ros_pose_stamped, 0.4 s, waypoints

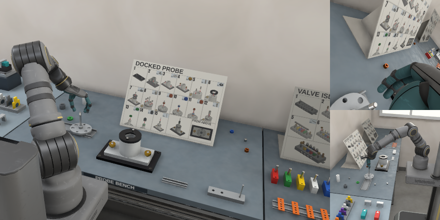R 483 167 960, 0 0 -100, 34 -94 0, 30, tips 13 18 104, 20 60 105, 5 61 105. Base. Camera -496 -399 1592, 86 19 -48, 26 -96 9
pose: {position: {x: 0.4830, y: 0.1671, z: 0.9599}, orientation: {x: 0.985, y: 0.173, z: 0.001, w: 0.001}}
gripper: {position: 0.0301}
thumb: {thumb_x: 0.0125, thumb_y: 0.0176, thumb_z: 0.1042}
index: {index_x: 0.0199, index_y: 0.0599, index_z: 0.1050}
middle: {middle_x: 0.0054, middle_y: 0.0607, middle_z: 0.1049}
base: {forward: 0.0000, left: 0.0000, turn_left: 0.000}

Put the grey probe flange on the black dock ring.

pose: {position: {x: 0.4820, y: 0.1652, z: 0.8830}, orientation: {x: 0.985, y: 0.173, z: 0.001, w: 0.001}}
thumb: {thumb_x: 0.0127, thumb_y: 0.0175, thumb_z: 0.1042}
index: {index_x: 0.0199, index_y: 0.0602, index_z: 0.1050}
middle: {middle_x: 0.0053, middle_y: 0.0609, middle_z: 0.1050}
base: {forward: 0.0000, left: 0.0002, turn_left: 0.000}
